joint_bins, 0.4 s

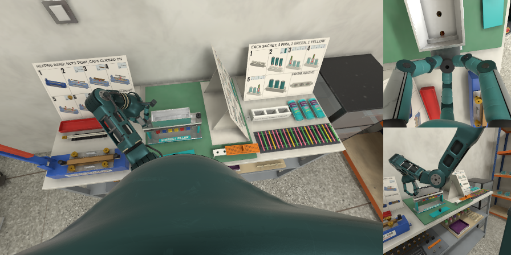R joints -33 28 89 -45 -101 -129, 501 156 163, -3 -17 -99, -79 61 -8, 19, tips 0 -18 152, 16 9 152, -15 9 151. Torso joints 748. Base. Head -7 62. Camera 94 -7 823, 47 -6 -88, -12 -99 0

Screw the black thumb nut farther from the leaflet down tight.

128 121 141 135 139 109 41 128 118 131 138 134 133 117 134 133 128 128 128 128 128 128
